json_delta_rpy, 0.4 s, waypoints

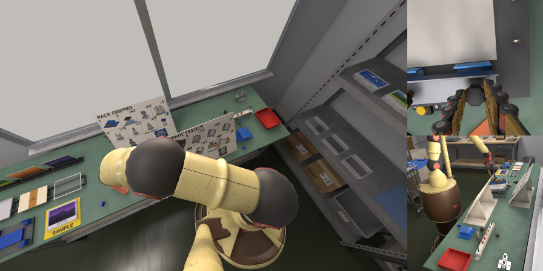R 273 544 111, 20 6 -98, -95 -22 -21, 26. Base. Camera 38 191 947, 47 -7 -88, -13 -99 1

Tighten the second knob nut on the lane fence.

{"arm": {"position": {"x": -0.4, "y": -0.8, "z": 0.0}, "rotation": {"roll": 7.4, "pitch": 6.5, "yaw": -47.1}, "grip": 0.13}, "base": {"forward": 0.1, "left": -0.1, "turn_left": 0.0}}
